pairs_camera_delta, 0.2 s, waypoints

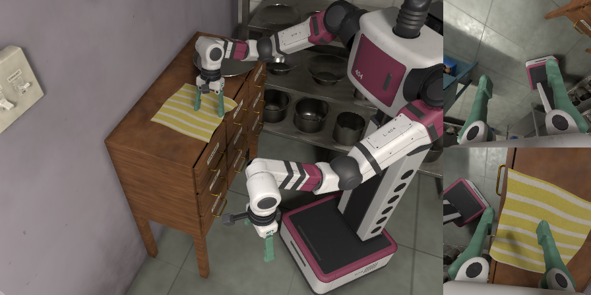R -44 -134 1289, -6 83 55, -91 -27 32, 80. L 100 241 970, 3 67 74, -38 -68 63, 100. Camera 1818, -3 -67 -74

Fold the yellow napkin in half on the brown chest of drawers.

R: position x=+25 y=-33 z=+28 rotation rx=+3.2 ry=+0.4 rz=+0.9 | L: position x=+0 y=+0 z=+0 rotation rx=-0.1 ry=-0.1 rz=+0.0
